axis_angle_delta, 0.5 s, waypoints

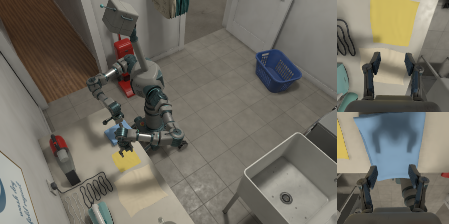R 366 167 844, 0 0 -100, 7 -100 0, 68. L 423 430 924, 1 0 -100, -100 -7 -1, 54. Base. Camera 575 1180 2310, -32 -51 -80, -85 52 0

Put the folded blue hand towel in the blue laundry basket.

right position: -1.2 -4.9 -0.5; rotation: -0.62 0.42 0.66 0.8; gripper: 7.1
left position: 0.0 0.0 0.0; rotation: 0.97 -0.20 -0.09 0.1
base: 0.0 0.0 0.0
